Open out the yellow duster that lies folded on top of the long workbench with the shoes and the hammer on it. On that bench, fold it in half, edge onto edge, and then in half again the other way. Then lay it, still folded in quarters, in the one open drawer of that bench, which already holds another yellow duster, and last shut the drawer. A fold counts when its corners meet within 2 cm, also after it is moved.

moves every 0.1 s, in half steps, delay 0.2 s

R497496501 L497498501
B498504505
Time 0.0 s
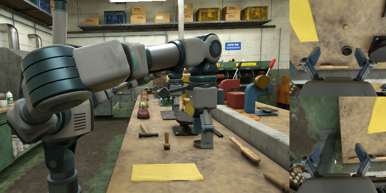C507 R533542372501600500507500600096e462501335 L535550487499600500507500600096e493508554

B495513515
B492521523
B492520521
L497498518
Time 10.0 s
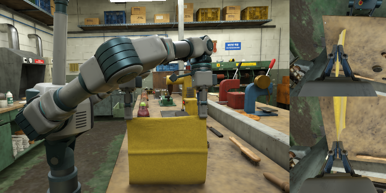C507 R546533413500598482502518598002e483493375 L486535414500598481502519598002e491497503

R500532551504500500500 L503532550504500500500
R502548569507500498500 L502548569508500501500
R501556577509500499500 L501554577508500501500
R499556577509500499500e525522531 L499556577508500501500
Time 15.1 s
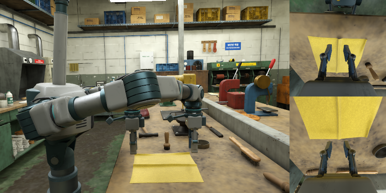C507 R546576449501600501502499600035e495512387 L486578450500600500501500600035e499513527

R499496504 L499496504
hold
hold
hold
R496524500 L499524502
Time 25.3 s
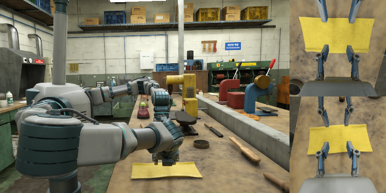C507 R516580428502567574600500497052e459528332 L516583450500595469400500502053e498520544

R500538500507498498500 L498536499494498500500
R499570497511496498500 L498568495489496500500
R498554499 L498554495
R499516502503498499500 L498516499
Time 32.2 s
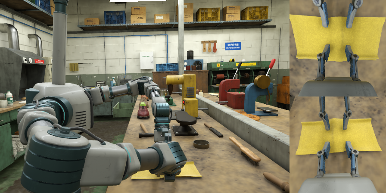C507 R517592428501562578600499499047e461535333 L517594448500593464400500501046e499520542

L499502502502500501500
R497500501495500502490 L499502502504500500490
R497502501493500502490 L499502502506500500490
R497502501493500502490 L497502501506500500490
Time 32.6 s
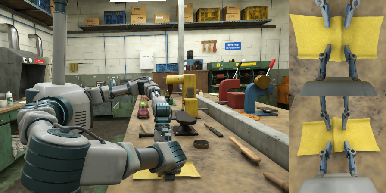C507 R517592428501563578600499499036e461535333 L517594448499594465400500501037e499520542

R497502501493500502490 L497502501506500500490
R497500501493500502490 L497502501506500500490
R497500501493498502492 L499502502504500500490
R497500503495500502492 L499502502504500500490
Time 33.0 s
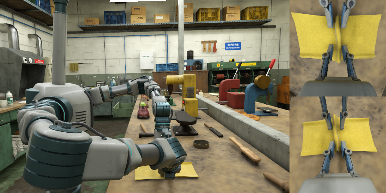C507 R517592428501566575600499499017e462533333 L517594448499595469400500501025e499519539

R497500503494500500494 L497502501507500498491
R497500501492500499500 L497502501507500498495e500490478
R497498501 L497498503
R497494501497500501500 L499496504
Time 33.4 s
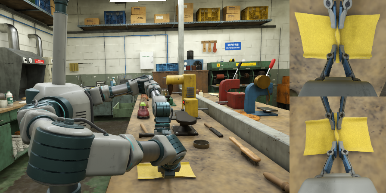C507 R517592428501569572600500499005e462532334 L517594447500596473400500501006e499518537

hold
hold
hold
R508480501 L506480502
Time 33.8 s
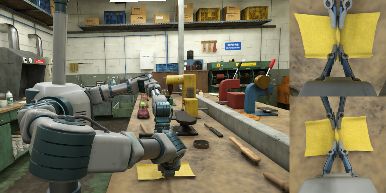C507 R517592428501570571600500499004e463531334 L517594448500596474400500501004e499516536

R519462501 L516462502
R527440502 L526440503
R533426502e515472512 L533426502
R542420501e521468518 L542422503
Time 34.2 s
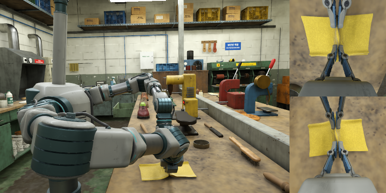C507 R520587428500571571600500499004e463530335 L519589447500596474400500501004e499515536

R549426501 L546428502
R557432502 L555432501
R559442501 L559442501
R549454501 L551456502
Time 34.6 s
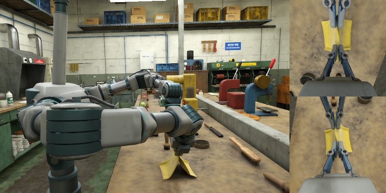C507 R530570428500571571600500499004e467523338 L529572448500596474400500501004e498510536

R530470500 L532470501501500498500
R497490501500500496500 L495490502500500494500e498488493
R463506501500500489500 L463506503500500489500
R433520503499500485500 L433520503501500485500
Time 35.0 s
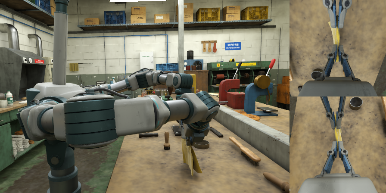C507 R539563428500571571600501499004e473521343 L539565447500597474400500501004e498509531

R416526503500500483500e444510456 L416526503500500483500
R422522503500500487500e451506465 L424522504499500487500
R437516502499500491500e462506475 L435516501499502491500e482456497
R445514503498500493500e467508479 L442516500500502494500e455394462
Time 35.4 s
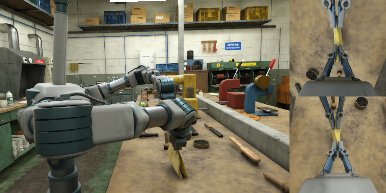C507 R525568428508570571599489499004e464522336 L524570447511596474401511501004e496504537

R437520502500500494500e463512478 L434522499500500494500e423354420
R423532501501500492500e458518476 L422534503500500494500e399356383
R418546501499500491500e455522477 L419548504500500494500e392390359
R420556502498500493500e460526481 L425556506500498494500e398434351
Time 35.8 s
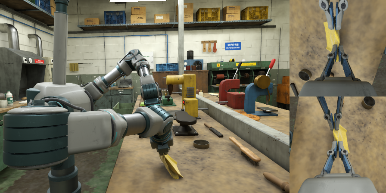C507 R512572428513570571599483499004e455523330 L511575447516595474401517502004e485483529

R428560503500498494500e466526483 L431558506500498494500e412470358
R439554503500498494500 L438556505500500494500
R450542503 L449544506500502496500
R464526504499500497500 L464528506
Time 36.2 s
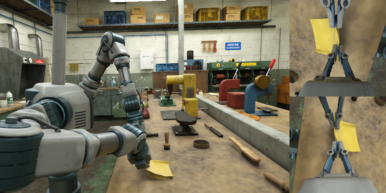C507 R496585428516568571597477499004e445529325 L496587447522594474403523501004e462466497

R475518504 L471518502e498512478
R484510503 L480512501e510510495
L489506502499500502490e511506500
Le510506502
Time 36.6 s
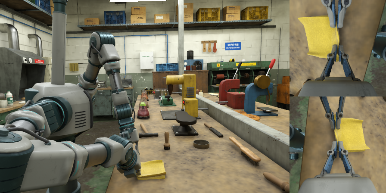C507 R488591429518568571597476499004e441532324 L489593448524593474403525501005e453467482

hold
hold
hold
R497498501499500504508 L492502499502502507510
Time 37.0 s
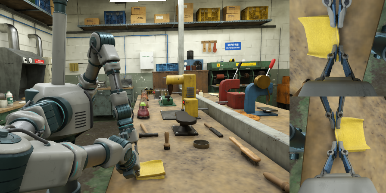C507 R488591429518568571597476499004e441533324 L489593448525593473403526500004e453467483

R493496502499500508520 L489500500502502511520
R490490503498500510500 L485496499500500511500
R487484501500500511512 L480488501500500513513
R488466493501500515500 L486466508498502516500
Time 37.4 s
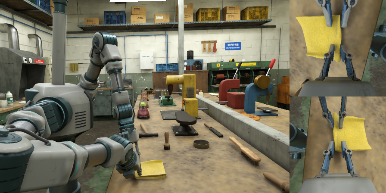C507 R488591428515569571598479499022e441532324 L488593448521594474403522501019e455467485

R499450487499500519495 L494448515499502519507e550488606
R522448493499500519500 L503442516500500517500e546494607
R546454502500500517489 L509442510499500515505e537502591
R562468510501500513500 L509444505500500513500e529506577
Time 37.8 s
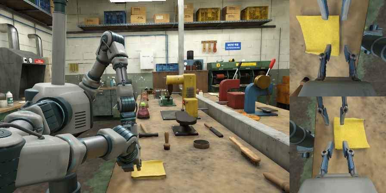C507 R486585426508570571599490499029e439531323 L485587450510596474401511501039e461465499

R571484516501500509490 L507448503502500511500e525510565
R575500517 L506468500504500506500e520512533
R570510518500500500496 L506488496508500501500e515510499
R551522513 L505498493511500500500e510508480
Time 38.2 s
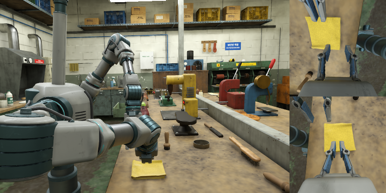C507 R499579428500571571600500499011e450526328 L487575451501597474400501501044e466465517

R530532505 L503498493511500500503e505506476
R513540494 L503498493509500499500e503506475
R500542487 L504498495509500499500e503506475
R497536486 L506498496509500499500
